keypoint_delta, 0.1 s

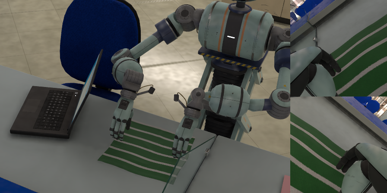R -9 1180 1515, -1 100 -1, -37 -1 -93, 59, tips 15 10 124, 21 83 125, 4 84 125, -12 84 122. L 208 1185 1430, 0 100 -1, 37 1 93, 59, tips 15 -10 125, 21 -84 126, 4 -84 125, -12 -85 122. Camera 1226, 4 55 83, 100 -6 0

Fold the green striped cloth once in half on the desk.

R504514500503500504498500496t500501500i500501500m500500500r500500500 L498514500500500499501500499i500500500m500500499r500500500
